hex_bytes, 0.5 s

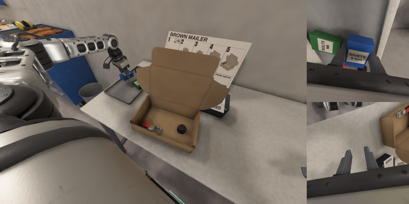R 352 274 23, -41 87 27, -73 -49 47, 30. L -178 374 569, 14 98 15, -73 0 68, 49. Base. Head 36 48. Camera 1284, 0 74 67, 100 0 0

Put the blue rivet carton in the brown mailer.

800800800800800800BA0B185566187E481D736A48800800800800800
